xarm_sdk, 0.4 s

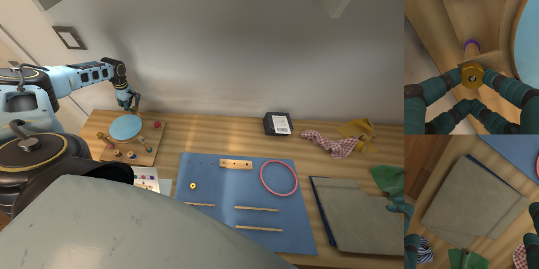R 378 -440 282, 0 0 -100, 50 87 1, 112, tips 19 -66 131, 19 66 131, -19 66 131, -19 -66 131. L 415 608 140, -1 8 -100, -100 -4 0, 13, tips 19 15 131, 19 -14 131, -19 -6 130, -19 3 130. Base. Head 29 57. Camera 113 33 718, 47 26 -84, 48 -88 0
right.set_servo_cartesian([377.5, -440.0, 282.3, 179.7, 0.1, 150.2])
right.set_gripper_position(850)
right.move_thumb(18.6, -65.9, 131.1)
right.move_index(18.6, 65.7, 131.2)
right.move_middle(-18.6, 65.7, 131.2)
right.move_ring(-18.6, -65.7, 131.2)
left.set_servo_cartesian([414.9, 607.7, 140.2, 179.7, 4.6, -88.0])
left.set_gripper_position(98)
left.move_thumb(18.6, 15.1, 130.7)
left.move_index(18.6, -14.0, 131.5)
left.move_middle(-18.6, -6.0, 129.9)
left.move_ring(-18.6, 2.6, 130.0)
base.move(0.0, 0.0, 0.0)
head.move(28.6, 57.3)

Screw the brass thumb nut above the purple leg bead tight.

right.set_servo_cartesian([377.8, -439.8, 282.3, 179.8, 0.1, 150.2])
left.set_servo_cartesian([415.1, 608.2, 138.1, 179.6, 4.9, -88.0])
left.set_gripper_position(251)
left.move_thumb(18.6, 24.8, 131.5)
left.move_index(18.6, -25.6, 131.4)
left.move_middle(-18.6, -24.9, 131.5)
left.move_ring(-18.6, 24.0, 131.6)
base.move(0.0, -0.1, 0.0)
head.move(28.6, 57.2)
